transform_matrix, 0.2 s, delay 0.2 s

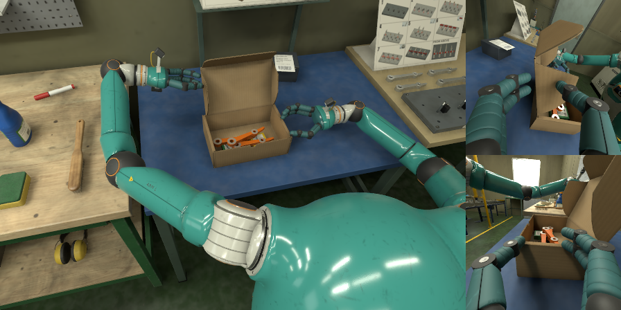R 506 55 946, -26 96 -1, 96 26 13, 58, tips 0 -38 146, 12 36 147, -12 38 147. L 572 350 1050, 17 -96 -24, -93 -24 29, 39, tips 0 29 146, 12 -27 147, -12 -28 147. Base. Camera -160 256 1608, 63 -2 -78, 0 -100 3
right matrix: -0.128 0.956 -0.264 0.506 -0.028 0.262 0.965 0.055 0.991 0.131 -0.007 0.946; gripper: 0.058; thumb: 0.000 -0.038 0.146; index: 0.012 0.036 0.147; middle: -0.012 0.038 0.147
left matrix: 0.338 -0.926 0.165 0.572 -0.177 -0.235 -0.956 0.350 0.924 0.294 -0.244 1.050; gripper: 0.039; thumb: 0.000 0.029 0.146; index: 0.012 -0.027 0.147; middle: -0.012 -0.028 0.147
base: 0.000 0.000 0.000

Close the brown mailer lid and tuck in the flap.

right matrix: -0.097 0.961 -0.259 0.507 0.007 0.261 0.965 0.054 0.995 0.092 -0.032 0.931; gripper: 0.042; thumb: 0.000 -0.036 0.145; middle: -0.012 0.030 0.146
left matrix: 0.257 -0.948 0.191 0.565 -0.195 -0.244 -0.950 0.322 0.947 0.207 -0.247 1.052; index: 0.012 -0.028 0.147
